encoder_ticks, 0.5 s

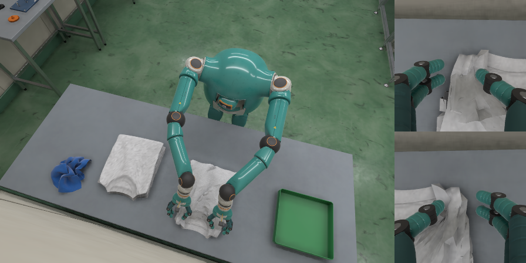R joints 108 27 -81 38 -111 57 -49, 795 -101 55, 56 -5 -83, 0 -100 6, 42, tips 0 -30 146, 12 29 147, -12 29 147. L joints 107 28 -78 39 -114 58 -49, 795 108 56, 56 5 -83, 0 -100 -6, 41, tips 0 29 145, 12 -29 146, -12 -29 147. Torso joints 407. Base. Camera 914 26 1218, -45 -13 -88, -29 96 1
3277,2354,1126,2479,785,2699,1496,42,0,-30,146,12,29,147,-12,29,147,3263,2362,1165,2486,755,2711,1487,41,0,29,145,12,-29,146,-12,-29,147,407,0,0,2048

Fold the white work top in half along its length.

3261,2317,1128,2410,790,2670,1465,39,0,-29,146,12,27,147,-12,29,147,3247,2335,1164,2437,757,2683,1468,37,0,27,145,12,-26,146,-12,-27,147,407,0,0,2048
